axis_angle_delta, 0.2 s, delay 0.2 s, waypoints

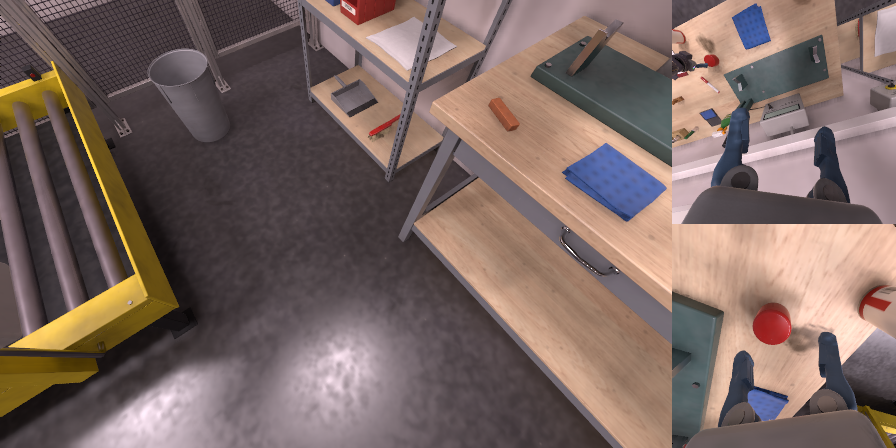R 452 -322 1020, -1 0 -100, -28 -96 0, 72. L 352 108 1555, 0 0 -100, 0 100 0, 72. Base. Camera -386 -460 1436, 0 45 -90, 100 -1 -1

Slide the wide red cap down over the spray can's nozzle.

right position: 0.7 1.8 -4.0; rotation: -0.24 -0.09 0.97 0.4
left position: 0.0 0.0 0.0; rotation: -0.89 0.24 -0.39 0.1
base: 0.0 0.0 0.0
